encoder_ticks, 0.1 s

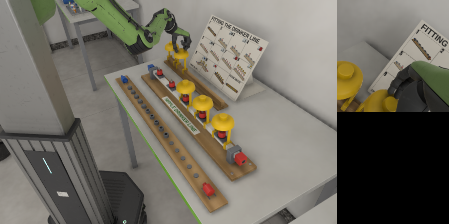R joints 15 28 76 -67 50, 534 -449 147, 0 0 -100, 63 -78 0, 36, tips 15 21 125, 24 72 125, 7 72 125, -10 40 66. Torso joints 896. Base. Camera -760 -596 786, 76 14 -63, 13 -99 -7
2217,2370,2910,1291,2615,36,15,21,125,24,72,125,7,72,125,-10,40,66,896,0,0,2048

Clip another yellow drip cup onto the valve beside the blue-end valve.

2217,2370,2910,1291,2616,28,15,26,125,24,68,125,7,68,125,-10,40,66,896,0,0,2048
